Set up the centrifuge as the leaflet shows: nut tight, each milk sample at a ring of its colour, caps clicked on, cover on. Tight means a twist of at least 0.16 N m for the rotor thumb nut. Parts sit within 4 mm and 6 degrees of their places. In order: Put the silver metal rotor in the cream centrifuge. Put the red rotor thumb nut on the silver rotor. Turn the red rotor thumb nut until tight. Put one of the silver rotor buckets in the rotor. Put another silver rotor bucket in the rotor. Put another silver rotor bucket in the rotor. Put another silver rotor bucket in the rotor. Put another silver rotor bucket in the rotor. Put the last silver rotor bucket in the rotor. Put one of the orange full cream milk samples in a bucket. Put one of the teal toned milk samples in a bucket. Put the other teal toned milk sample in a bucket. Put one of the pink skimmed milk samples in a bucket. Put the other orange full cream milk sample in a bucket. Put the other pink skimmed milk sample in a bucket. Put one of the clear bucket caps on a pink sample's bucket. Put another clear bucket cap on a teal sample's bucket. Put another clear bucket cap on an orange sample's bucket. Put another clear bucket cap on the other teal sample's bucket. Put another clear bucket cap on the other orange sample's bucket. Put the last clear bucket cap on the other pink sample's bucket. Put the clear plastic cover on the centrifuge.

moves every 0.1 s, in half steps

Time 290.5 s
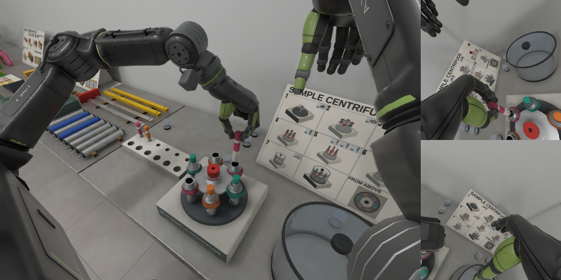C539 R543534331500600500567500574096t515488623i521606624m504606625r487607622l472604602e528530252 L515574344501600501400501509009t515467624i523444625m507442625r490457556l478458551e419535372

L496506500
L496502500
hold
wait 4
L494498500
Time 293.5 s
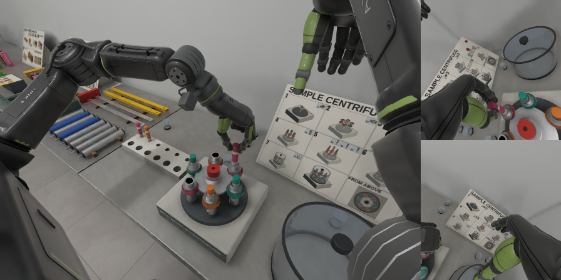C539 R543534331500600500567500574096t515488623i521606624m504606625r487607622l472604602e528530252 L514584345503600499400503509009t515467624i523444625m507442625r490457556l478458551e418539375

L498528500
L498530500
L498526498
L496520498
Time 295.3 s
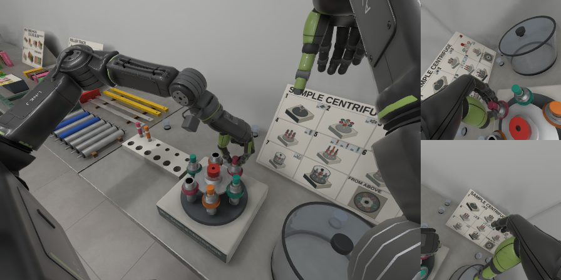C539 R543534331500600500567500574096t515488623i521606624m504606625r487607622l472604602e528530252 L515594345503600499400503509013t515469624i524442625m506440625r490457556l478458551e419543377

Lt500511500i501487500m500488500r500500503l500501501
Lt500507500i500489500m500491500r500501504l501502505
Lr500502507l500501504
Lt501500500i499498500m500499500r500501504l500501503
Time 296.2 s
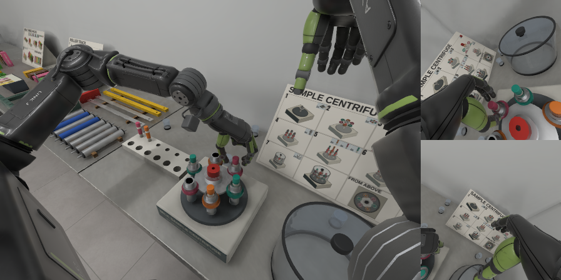C539 R543534331500600500567500574096t515488623i521606624m504606625r487607622l472604602e528530251 L515594344503600499400503509032t515477624i523430625m506430625r490459564l478460558e418543377

L496474500
L492460503r500501501
L487452509l501501501
L466464528
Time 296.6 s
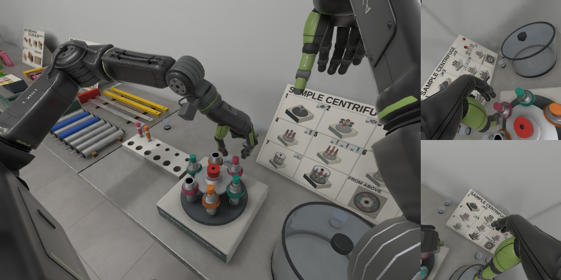C539 R543534331500600500567500574096t515488623i521606624m504606625r487607622l472604602e528530252 L514587345503600499400503509032t515477624i523430625m506430625r490460566l478461559e417540377

L443482548e442498528
L426494561
L420498565
L418500565500500502500
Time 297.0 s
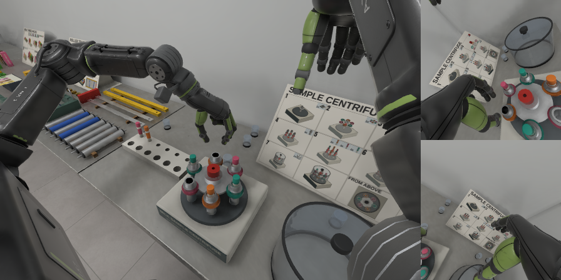C539 R543534331500600500567500574096t515488623i521606624m504606625r487607622l472604602e528530252 L500585357504600499400504509032t515477624i523430625m506430625r490460566l479461560e401542384

L420498565e419518523
L422498565
L420496567500500502500
L418496569e423524511
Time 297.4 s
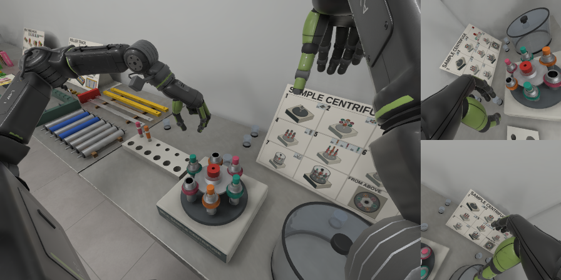C539 R543534331500600500567500574096t515488623i521606624m504606625r487607622l472604602e528530252 L485585370503600499400503509032t515477624i523430625m506430625r490460566l479461560e383547388

L418498569500500502500
L418498567
L420498563500500502500
L422496565e439522494
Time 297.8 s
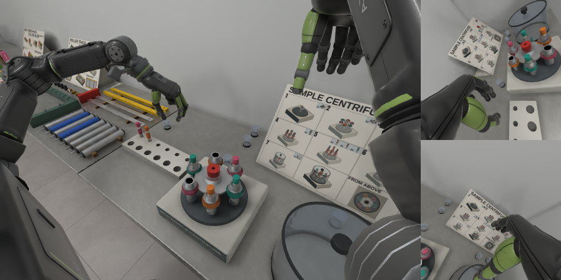C539 R543534331500600500567500574096t515488623i521606624m504606625r487607622l472604602e528530252 L465585386502600499400502509032t515477624i523430625m506430625r490460566l479461560e367553389

L422498567500500504500
L422498565
L424498565502500502500
L422500567
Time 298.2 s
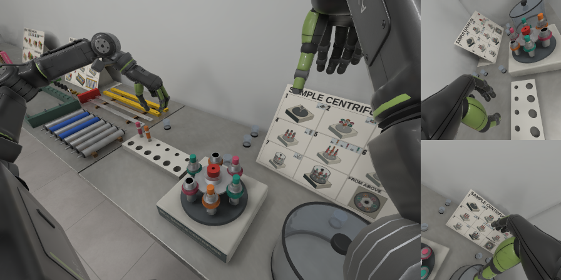C539 R543533331500600500567500574096t515488623i521606624m504606625r487607622l472604602e528530252 L451585399501600499400501509032t515477624i523430625m506430625r490460566l479461560e355558387

L422506565e459518487
L433532552500500502500
L448558535
L473572518
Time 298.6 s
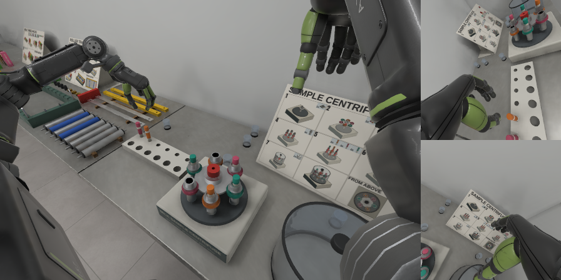C539 R543533331500600500567500574096t515488623i521606624m504606625r487607622l472604602e528531252 L434592413500600499400500509032t515477624i523430625m506430625r490460566l479461560e347564384

L492574504
L502564496
L502552494
L500538496
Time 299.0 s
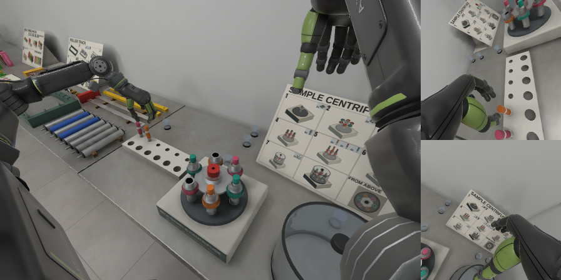C539 R543533331500600500567500574096t515488623i521606624m504606625r487607622l472604602e528531252 L433606413500600499400500509032t515477624i523430625m506430625r490460566l479461560e344568384

L500530498
L500524500
L500522500
L500520498
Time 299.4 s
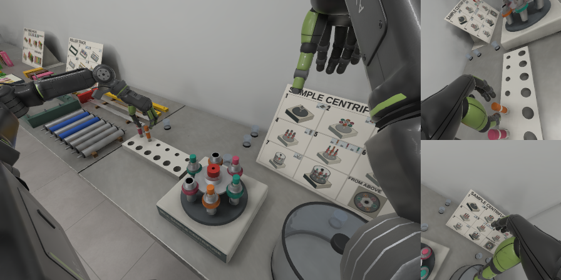C539 R543533331500600500567500574096t515488623i521606624m504606625r487607622l472604602e528531252 L433612414500600500400500509032t515477624i523430625m506430625r490460566l479461560e344570383

L500516498e498496498
L500508498
hold
hold
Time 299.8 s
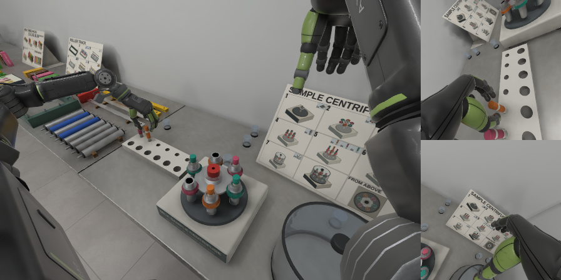C539 R543533331500600500567500574096t515488623i521606624m504606625r487607622l472604602e528531252 L433615414500600500400500509032t515477624i523430625m506430625r490460566l479461560e344570383

hold
hold
hold
L502498496
L504498496
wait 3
Lt500495500i500504500m500505500
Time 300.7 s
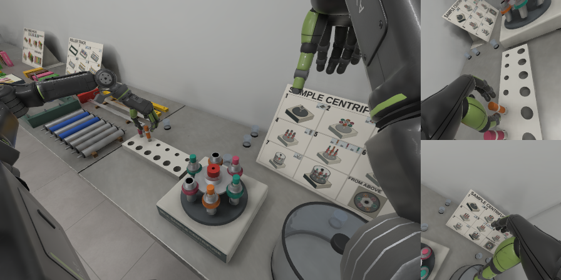C539 R543533331500600500567500574096t515488623i521606624m504606625r487607622l472604602e528531252 L434615414500600500400500509032t515477624i523430625m506430625r490460566l479461560e344569383

hold
Li500504500m500505500
Lt500496500i500504500m500505500
Lt500496500i500504500m500505500
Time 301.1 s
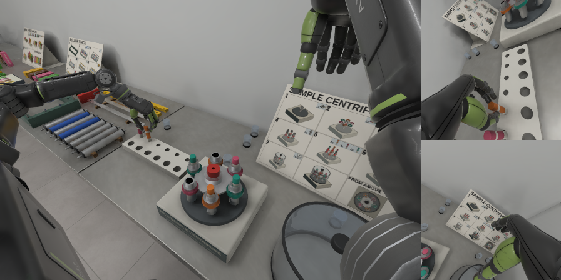C539 R543533331500600500567500574096t515488623i521606624m504606625r487607622l472604602e528531252 L434615414500600500400500509023t515472624i523434625m506435625r490460566l479461560e344569383

Li500504500m500505500
Lt500496500i500504500m500505500
Lt499496500i500504500m500505500
Lt499501500i500504500m500501500
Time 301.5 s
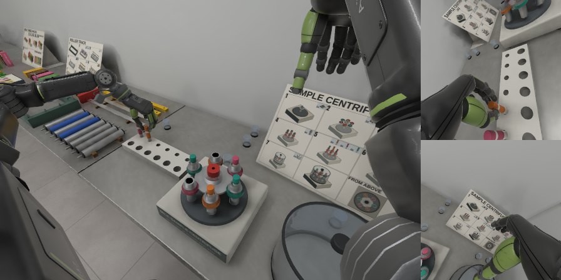C539 R543533331500600500567500574096t515488623i521606624m504606625r487607622l472604602e528531252 L434615414500600500400500509013t515468625i524440625m506441626r490460566l479461560e344569383

Li500505500
Li500505500
Li500505500
Lt501492498i500501499m500503498r500500499
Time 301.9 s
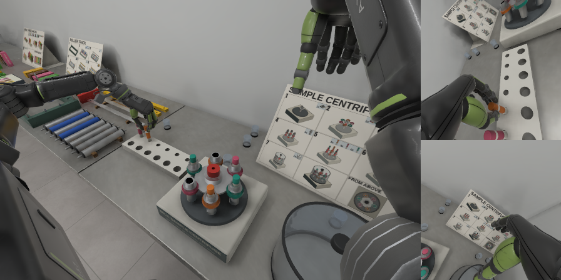C539 R543533331500600500567500574096t515488623i521606624m504606625r487607622l472604602e528531252 L434615414500600500400500509013t515471625i524444626m506441626r490460566l479461560e344569383

Lt502488497i499502498m500505498r500500497l500500498
Lt501490498i499501499m500504499l501500497
L500492496t501490498i499504499m500505499r500500497
L500482496t501489497i499506498m499506497r500500497l501499497
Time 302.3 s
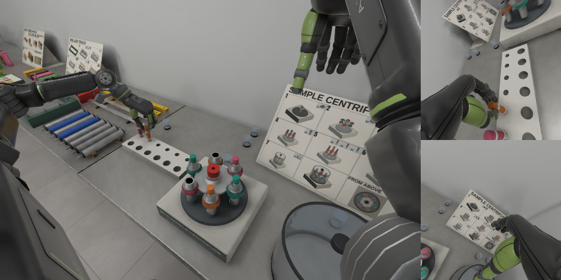C539 R543533331500600500567500574096t515488623i521606624m504606625r487607622l472604602e528531252 L434615413500600499400500509011t515467624i524443626m507441626r490460563l479461557e344569383

L500472498t501490497r500500497
L500468498r500500497l500500498
L500466496i499505498m500505498r500500497l500500498
L500464496
